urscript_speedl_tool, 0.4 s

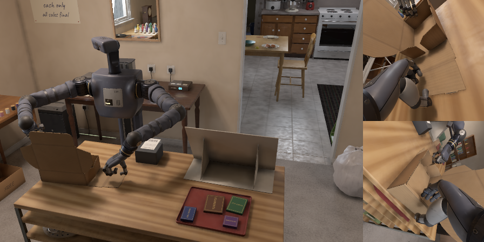R -693 877 1394, -1 92 -39, 98 -6 -17, 46, tips 15 16 124, 21 77 125, 4 77 125, -13 77 121, -28 80 110. L -341 921 1315, 1 99 -11, 99 1 10, 22, tips 17 -21 106, 17 -73 107, 7 -44 74, -10 -40 65, -21 -39 60. Base. Camera 945, -1 43 90, 100 3 0

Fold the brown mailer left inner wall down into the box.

speedl(in_tool([-0.005, 0.004, -0.041, 0.01, 0.47, 0.03]), a=5) # right
rq_move(132) # right
set_thumb([0.000, 0.000, 0.000]) # right
set_index([0.000, 0.000, 0.000]) # right
set_middle([0.000, 0.000, 0.000]) # right
set_ring([0.000, 0.000, 0.000]) # right
set_little([0.000, 0.000, 0.000]) # right
speedl(in_tool([-0.009, 0.054, 0.014, 0.00, 0.07, -0.10]), a=5) # left
rq_move(194) # left
set_thumb([0.000, 0.000, 0.000]) # left
set_index([0.000, 0.000, 0.000]) # left
set_middle([0.000, 0.000, 0.000]) # left
set_ring([0.000, 0.000, 0.000]) # left
set_little([0.000, 0.000, 0.000]) # left
set_base([0.000, 0.000, 0.000])
